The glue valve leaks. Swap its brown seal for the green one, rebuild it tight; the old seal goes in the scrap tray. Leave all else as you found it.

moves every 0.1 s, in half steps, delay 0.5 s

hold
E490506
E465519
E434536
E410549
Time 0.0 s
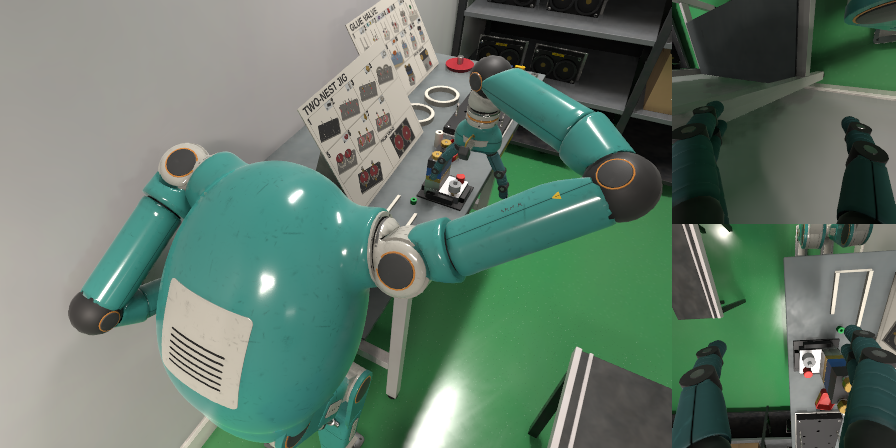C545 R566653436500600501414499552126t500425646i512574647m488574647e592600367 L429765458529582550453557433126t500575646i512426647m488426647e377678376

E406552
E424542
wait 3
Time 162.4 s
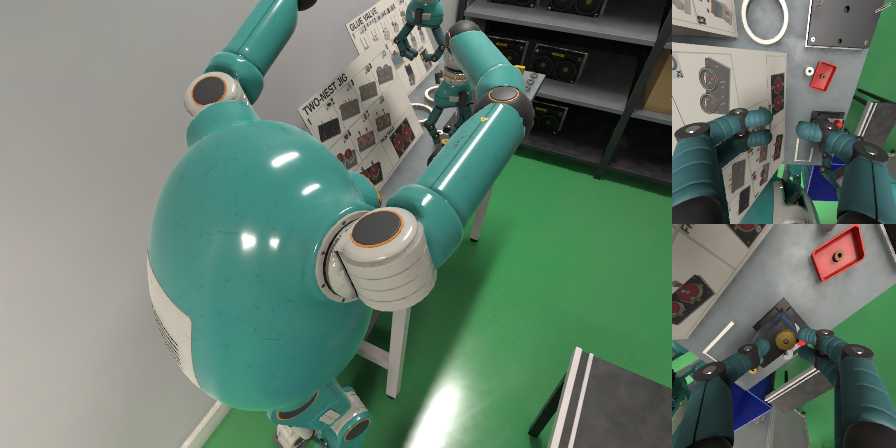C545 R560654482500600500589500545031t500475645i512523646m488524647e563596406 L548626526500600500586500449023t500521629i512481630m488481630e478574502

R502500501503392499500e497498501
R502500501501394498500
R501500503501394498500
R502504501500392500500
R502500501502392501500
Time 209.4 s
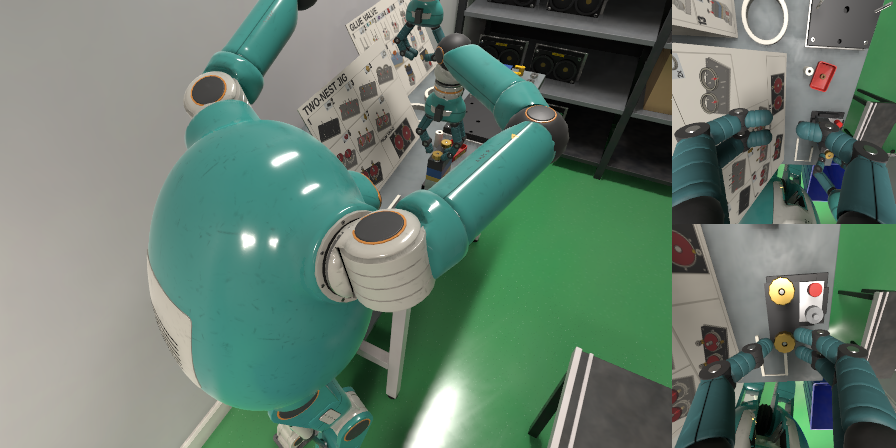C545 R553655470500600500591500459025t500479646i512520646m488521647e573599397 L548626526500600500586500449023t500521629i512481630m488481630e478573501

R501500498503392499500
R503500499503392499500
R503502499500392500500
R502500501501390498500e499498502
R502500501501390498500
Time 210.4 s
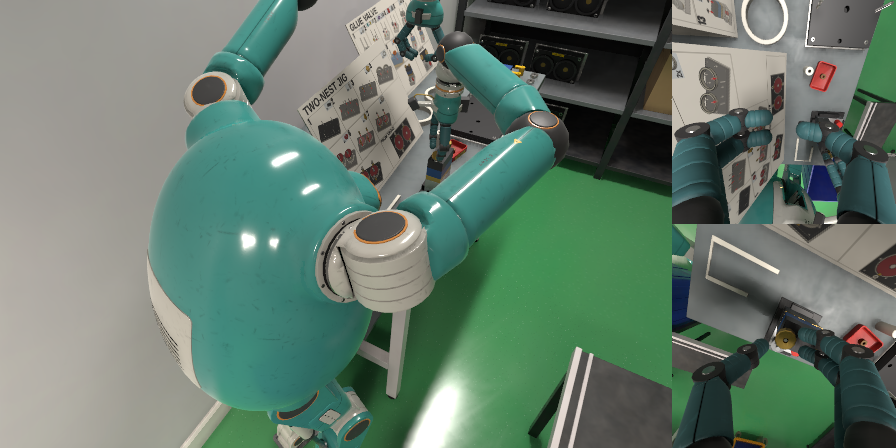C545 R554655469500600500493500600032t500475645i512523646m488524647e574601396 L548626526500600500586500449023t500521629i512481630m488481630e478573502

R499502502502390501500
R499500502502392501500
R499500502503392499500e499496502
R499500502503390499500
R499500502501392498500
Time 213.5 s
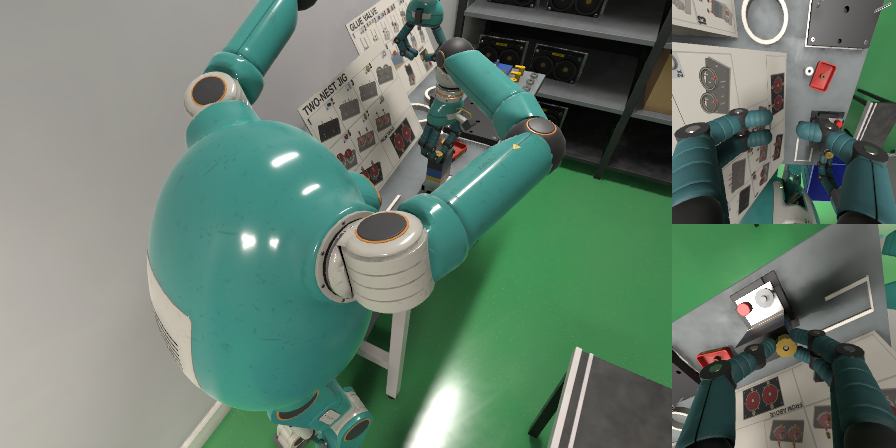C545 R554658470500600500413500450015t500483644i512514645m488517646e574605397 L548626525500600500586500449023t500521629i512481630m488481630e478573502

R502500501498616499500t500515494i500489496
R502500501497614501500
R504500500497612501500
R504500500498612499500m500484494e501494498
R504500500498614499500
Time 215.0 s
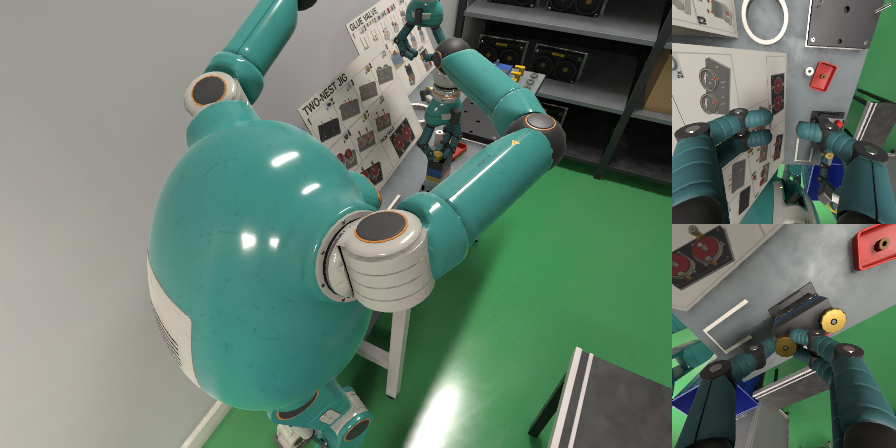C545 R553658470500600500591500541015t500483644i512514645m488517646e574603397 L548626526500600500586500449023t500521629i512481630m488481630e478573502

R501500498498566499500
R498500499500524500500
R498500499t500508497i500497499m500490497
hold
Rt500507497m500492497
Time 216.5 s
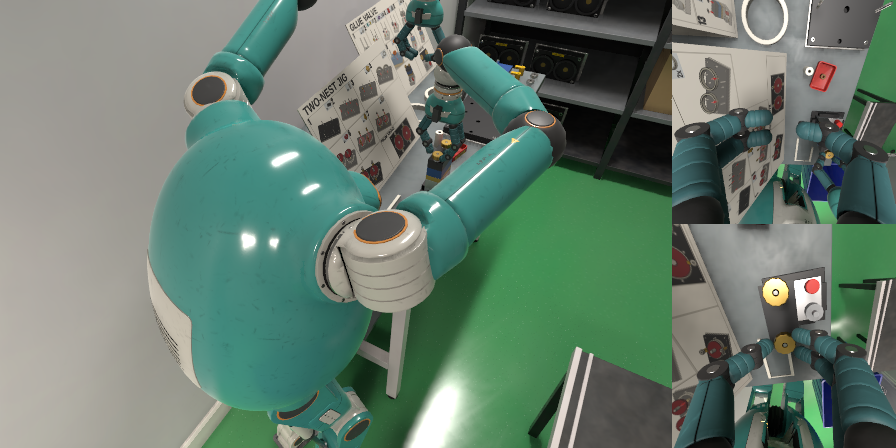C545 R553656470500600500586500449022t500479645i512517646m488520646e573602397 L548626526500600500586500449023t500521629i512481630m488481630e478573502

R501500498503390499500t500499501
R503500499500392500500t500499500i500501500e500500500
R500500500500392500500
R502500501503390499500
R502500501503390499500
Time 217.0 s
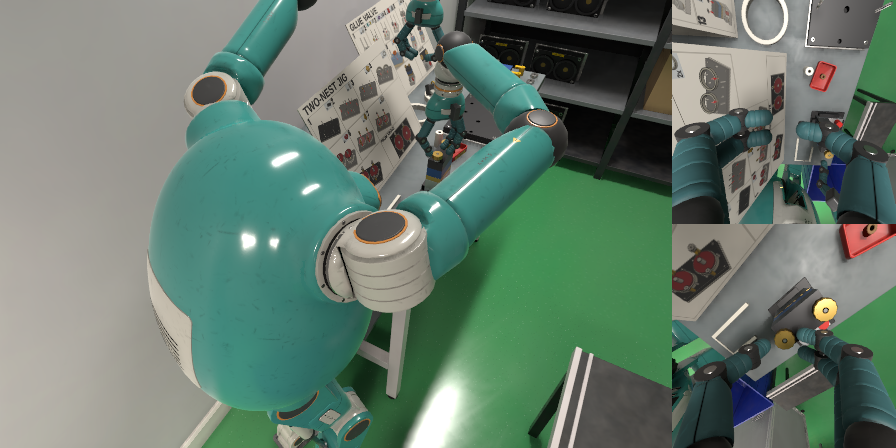C545 R553655469500600500588500548029t500476645i512522646m488523647e574601397 L548626526500600500586500449023t500521629i512481630m488481630e478573502

R503500499500392500500e498496499
R502500501500392500500
R501500503503394499500
R500502500503394499500
R502500501500392500500
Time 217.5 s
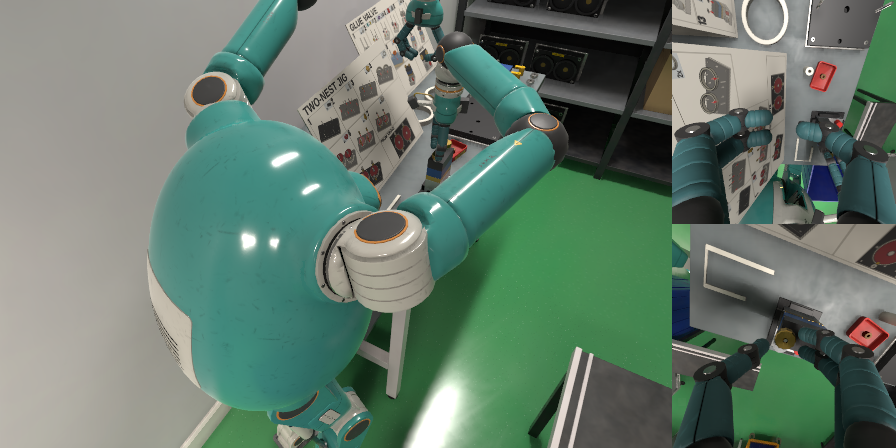C545 R554655469500600500503500600031t500475646i512524647m488524647e574602396 L548626526500600500586500449023t500521629i512481630m488481630e478573502

R502500501500390500500e499496502
R499500502503390499500
R499498502503390499500
R499498502501392498500
R499500502501392498500e497498503
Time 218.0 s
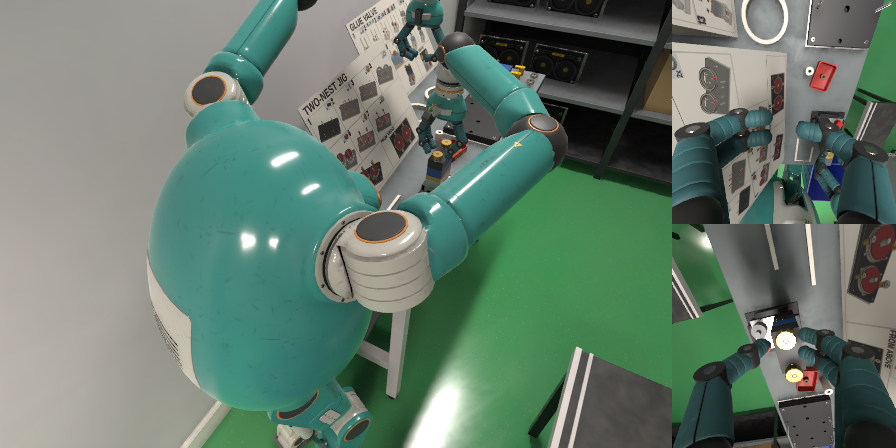C545 R554655469500600500417500555032t500475645i512524647m488524647e574603396 L548626526500600500586500449023t500521629i512481630m488481630e478574502

R499502502502390501500
R499506502502390501500
R500512500501392498500
R500514500501392498500e500502500
R497514501502398501500
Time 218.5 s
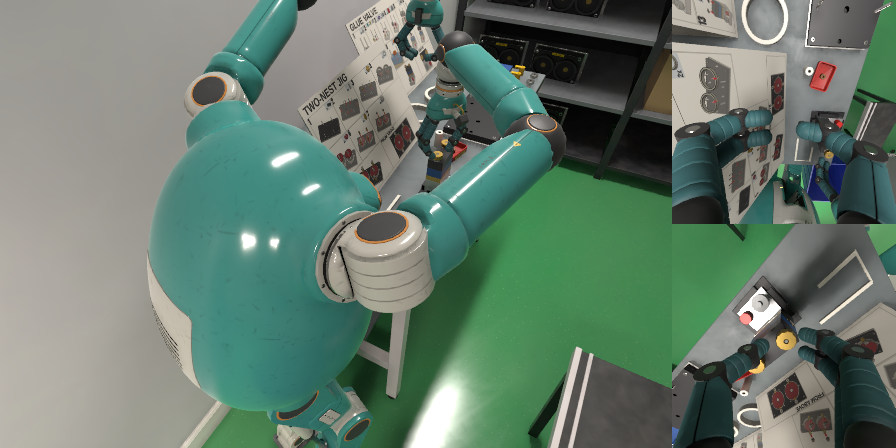C545 R554655470500600500410500457032t500475645i512524647m488524647e574603397 L548626526500600500586500449023t500521629i512481630m488481630e478573502

R499508502502436501500
R500502500
hold
R500500500500500500500
hold
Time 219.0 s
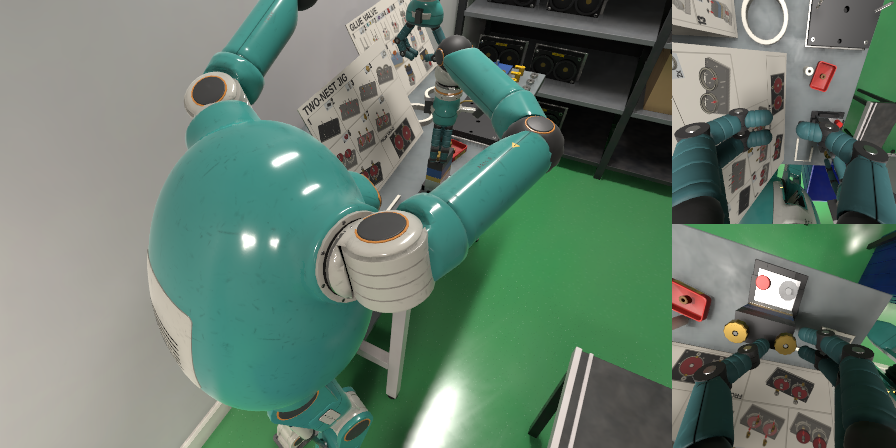C545 R554657470500600500490500400032t500475645i512524647m488524647e573604397 L548626526500600500586500449023t500521629i512481630m488481630e478573502

hold
R500500500500502500500t500504500i500496500m500496500
Rt500505500i500495500m500495500
R500500500500504500500t500505500i500495500m500495500
R500500500500506500500t500503499m500498499
R500500500500514500500t500512496i500491497m500491497
R500500500500530500500t500520491i500485494m500484494
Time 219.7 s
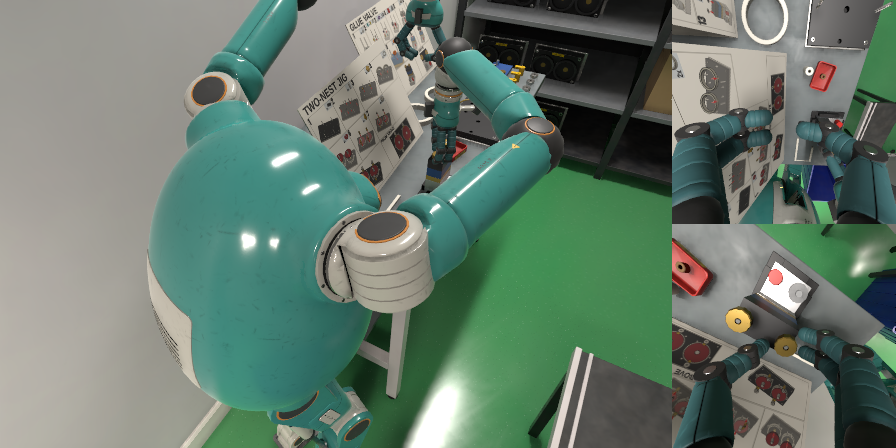C545 R554658470500600500509500400032t500475645i512524647m488524647e573605397 L548626526500600500586500449023t500521629i512481630m488481630e478573502

R501500498498564499500t500517493i500487495m500486495
R501498498498598499500t500509497i500493498m500491498e500496500
R501498498499612502500t500508497i500495499m500492498
R503498499499614502500
R503500499497616501500t500509497i500494498m500491497e500496500
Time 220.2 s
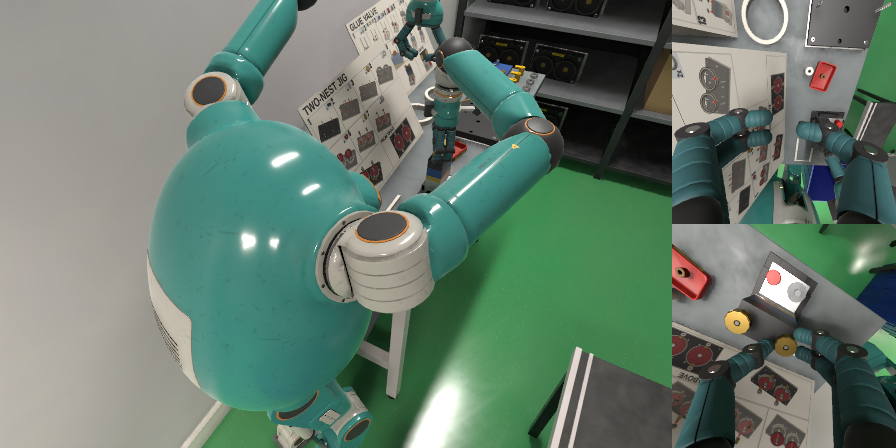C545 R554658470500600500503500400020t500482645i512518646m488519646e573605397 L548626526500600500586500449023t500521629i512481630m488481630e478573502

R500500500498616499500
R500500500498616499500
R501500498499616502500t500507497i500494498m500492497
R502500501499616502500t500506498i500495499m500493498e501496498
R502500501498616499500i500496499
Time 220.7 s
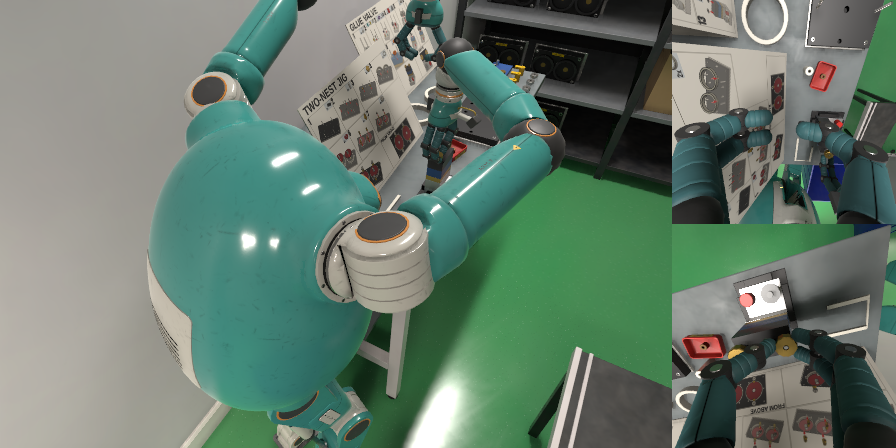C545 R554658470500600500419500441017t500483644i512516646m488518646e574605397 L548626525500600500586500449023t500521629i512481630m488481630e478573502

R502500501498614499500t500505498m500494498
R500500500497614501500
R502500501499614502500t500504498m500495498
R502500501500614500500t500504499i500496499e501496498
R502500501498614499500t500505499
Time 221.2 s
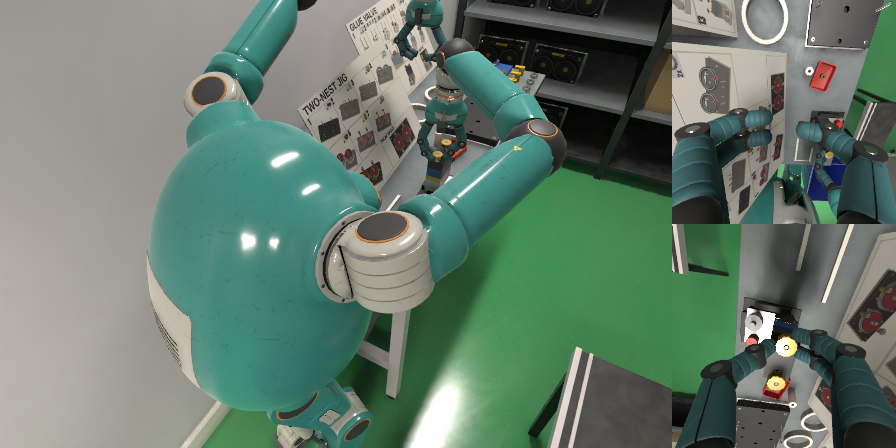C545 R554658469499600500406499535017t500483644i512517646m488518646e574605396 L548626526500600500586500449023t500521629i512481630m488481630e478573502

R502500501498614499500t500507498i500496498m500494498
R500502500497616501500
R500500500497608501500e502496501
R502500501500566500500i500497499m500495499
R503500499500524500500
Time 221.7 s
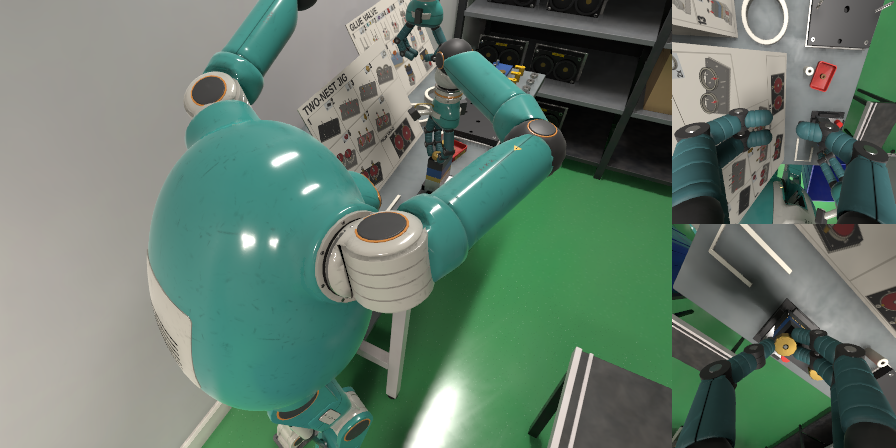C545 R553658469500600500497500600018t500482645i512516646m488517646e574604396 L548626526500600500586500449023t500521629i512481630m488481630e478573501

hold
hold
R502500501500502500500t500510497i500494499m500493498
Rt500521491i500486495m500485494
R500500500500504500500t500532482i500477489m500476489
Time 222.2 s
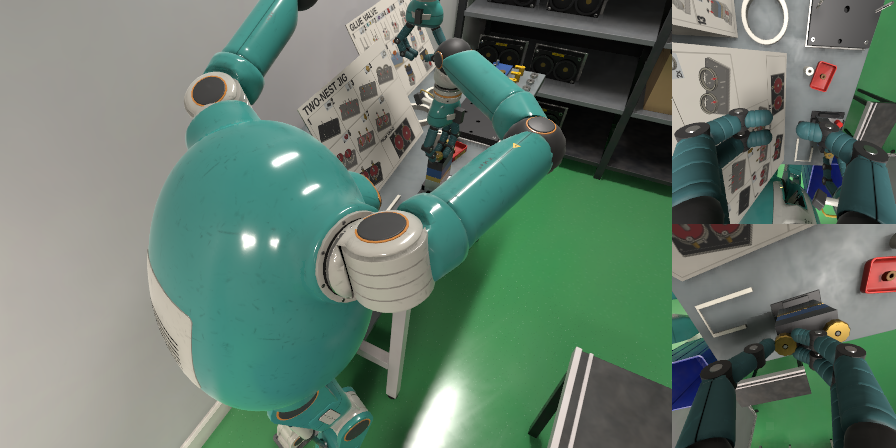C545 R553658469500600500572500570017t500482645i512516646m488517646e574604397 L548626526500600500586500449023t500521629i512481630m488481630e478573502

R500500500500506500500t500534480i500475488m500474488
R502500501500516500500i500474488m500474488
R502500501500530500500t500533480
R502500501500540500500m500475488
R502500501500542500500
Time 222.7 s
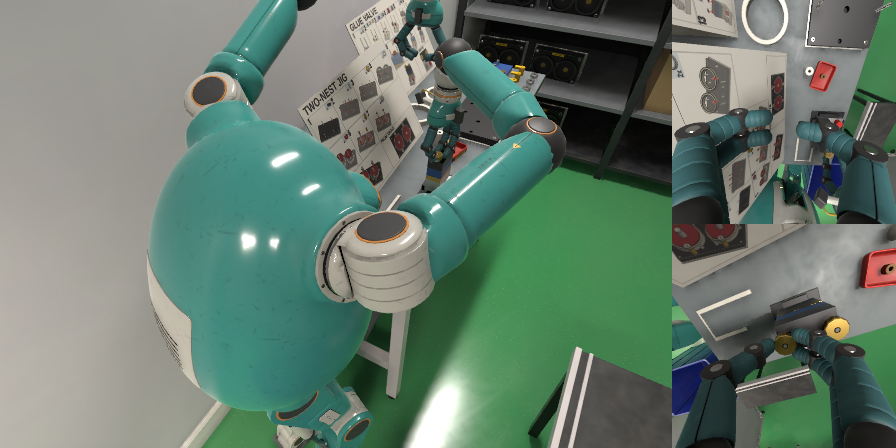C545 R553658469500600500573500568016t500483645i512516646m488516646e574604397 L548626526500600500586500449023t500521629i512481630m488481630e478573502

R502500501498540499500
R502500501498534499500
R502500501500520500500
hold
hold
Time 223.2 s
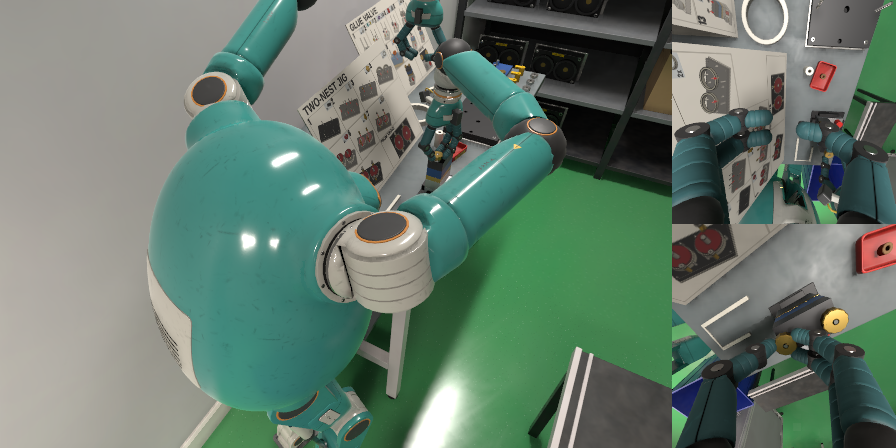C545 R553658469500600500587500548014t500484645i512515646m488515645e574605396 L548626526500600500586500449023t500521629i512481630m488481630e478573502

R502500501500520500500
R502500501500538500500
R502500501499544502500e497494501
R502500501497544501500
R502500501498542499500
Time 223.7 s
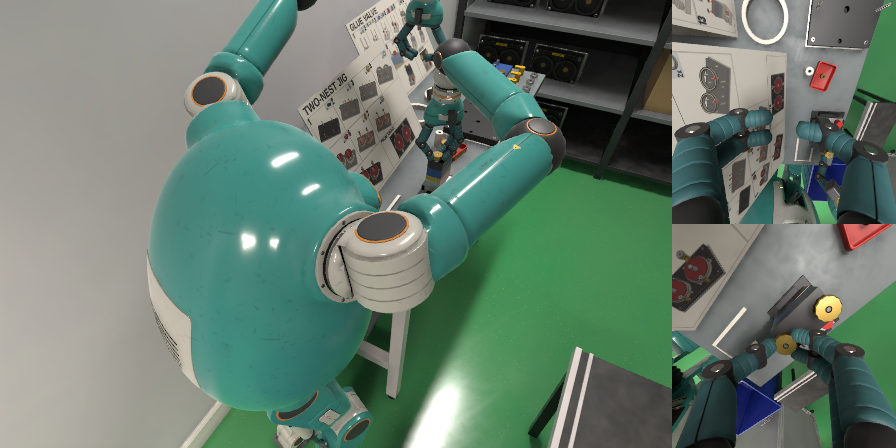C545 R553658469500600500595500531014t500484645i512515646m488515645e574605397 L548626526500600500586500449023t500521629i512481630m488481630e478574502

R502500501500536500500
R503500499500522500500
hold
Ri500478489m500473487
hold
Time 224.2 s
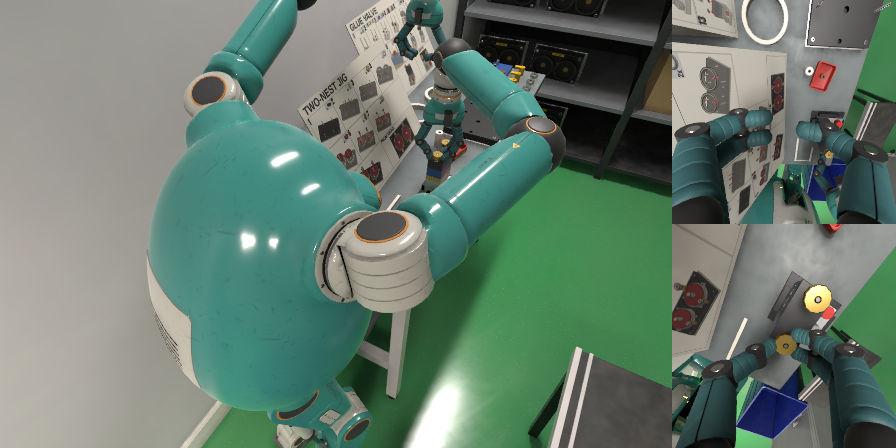C545 R553658470500600500600500502014t500484645i512515646m488515646e574604397 L548626526500600500586500449023t500521629i512481630m488481630e478573501

Rt500526486i500483492m500479491
R502500496499500502500t500509497i500494498m500493498
Rt500499500i500501500m500501500
Rt500498500i500502500m500502500
Rt500497500i500503500m500503500
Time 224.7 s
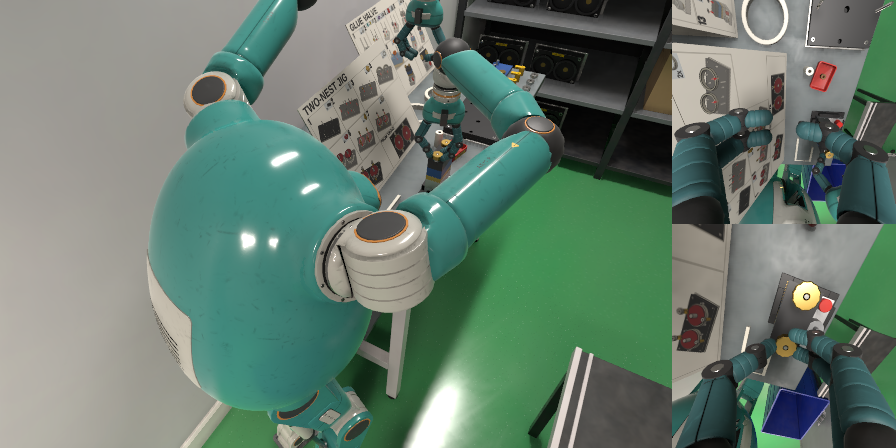C545 R553658470500600501599500486014t500484645i512513646m488516646e573604397 L548626526500600500586500449023t500521629i512481630m488481630e478573502

Rt500497500i500504500m500504500
R499496497t500493500i500510500m500507500
R500474500t500493500i500511500
R503448499t500496500i500508500m500504500
R515428489500490500500i500503500
R534422475500476500500
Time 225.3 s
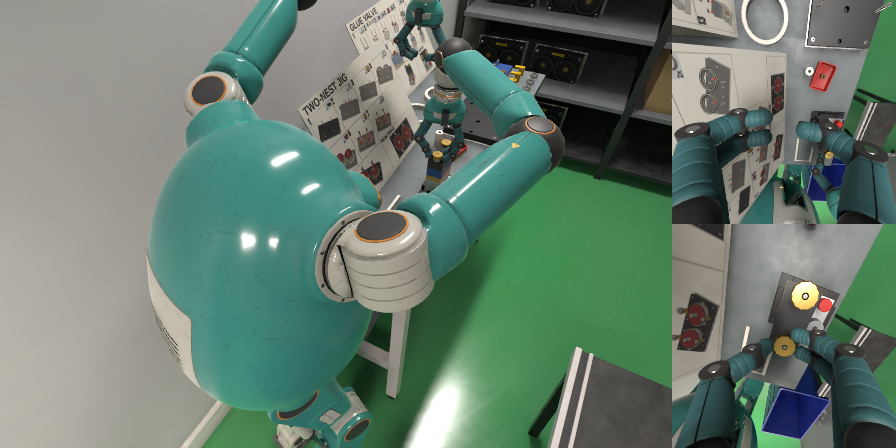C545 R553658470500600500599500486022t500479645i512517646m488519646e574604397 L548626526500600500586500449023t500521629i512481630m488481630e478573502

R561434458501460498500
R582450446500446500500e539474443
R594462438500438500500e540480437
R593464439500438500500e535486439
R576470449501450498500
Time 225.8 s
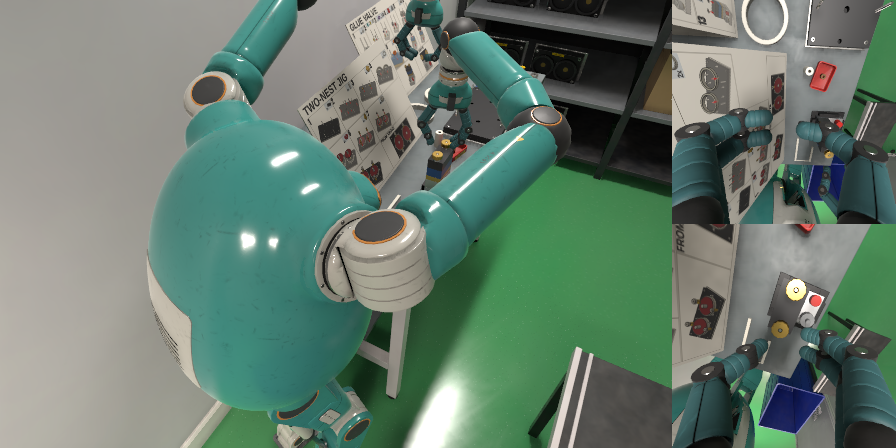C545 R556646468500600500600500491035t500474645i512526646m488525646e574599396 L548626526500600500586500449023t500521629i512481630m488481630e478573502

R555482462500464500500
R529488482500480500500
hold
hold
hold
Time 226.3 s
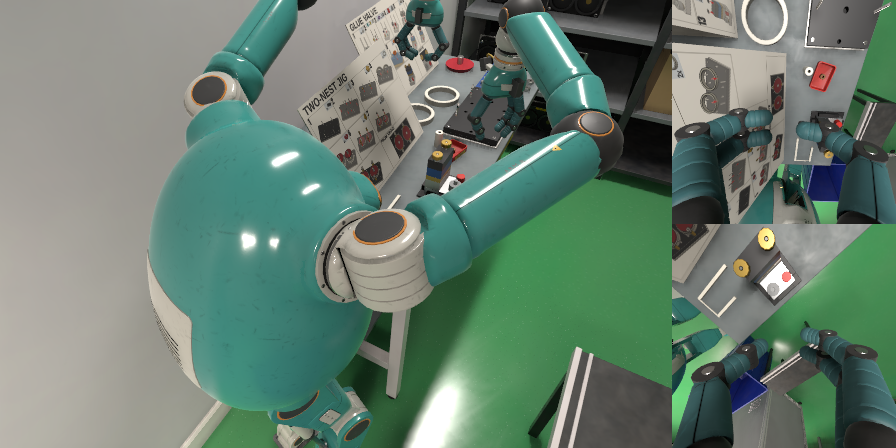C545 R579633453500600501591500541035t500474645i512526646m488525646e583592381 L548626526500600500586500449023t500521629i512481630m488481630e478573502

hold
hold
hold
hold
hold
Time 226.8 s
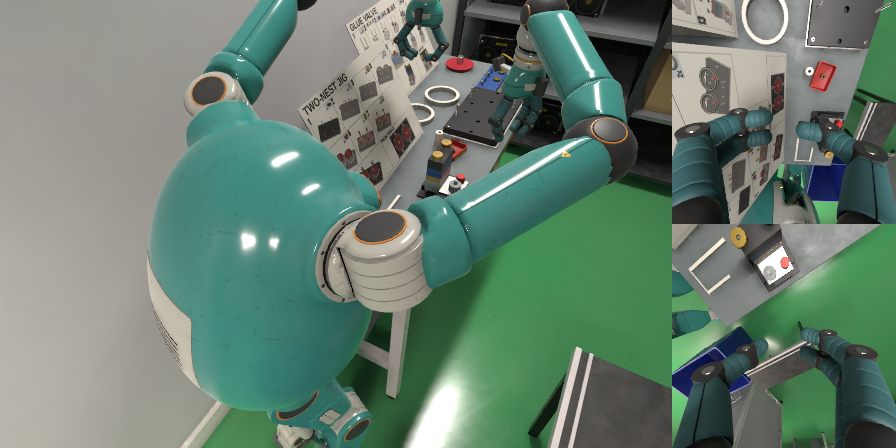C545 R584631450499600500585500552035t500474645i512526646m488525646e586592376 L548626526500600500586500449023t500521629i512481630m488481630e478573502

hold
hold
hold
hold
hold
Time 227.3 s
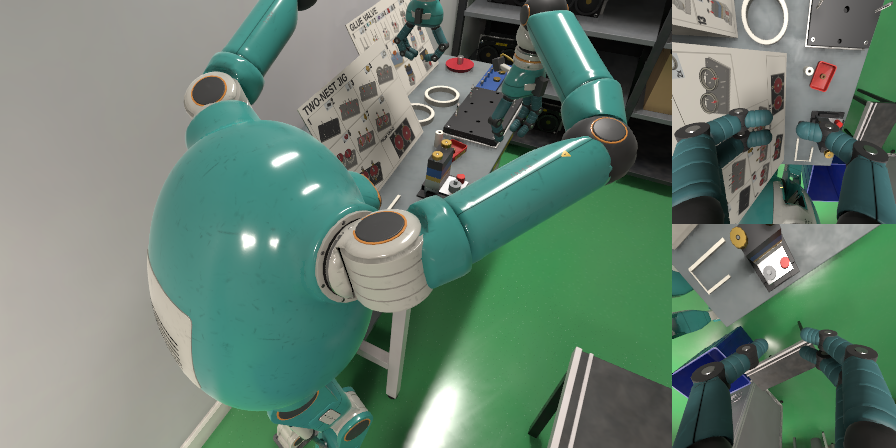C545 R584631450500600500585500552035t500474645i512526646m488525646e586592377 L548626526500600500586500449023t500521629i512481630m488481630e478573502

hold
hold
hold
hold
hold
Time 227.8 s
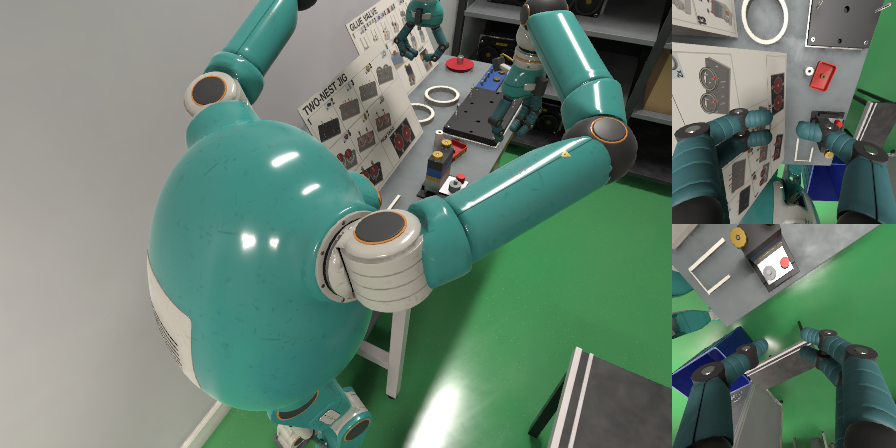C545 R584631450500600500585500552035t500474645i512526646m488525646e586592377 L548626526500600500586500449023t500521629i512481630m488481630e478573502

done
